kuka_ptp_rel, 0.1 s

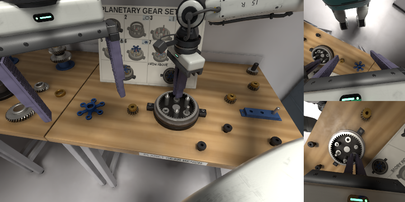R joints -51 128 48 107 -71 75 -41, 441 -292 908, 1 -1 -100, 99 -10 1, 9. L joints 124 11 -92 91 123 -94 80, 373 -11 1062, 0 0 -100, 0 100 0, 128. Torso joints 295. Base. Head -27 46. Camera 141 -36 1264, 62 -31 -72, -45 -89 0

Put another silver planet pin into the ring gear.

R: PTP_REL {A1 -0.13, A2 0.01, A3 -0.04, A4 -0.22, A5 0.03, A6 0.00, A7 -0.23}
R: GRIP(23.7)
L: PTP_REL {A1 -0.03, A2 -0.06, A3 -0.02, A4 -0.09, A5 -0.01, A6 -0.02, A7 -0.04}
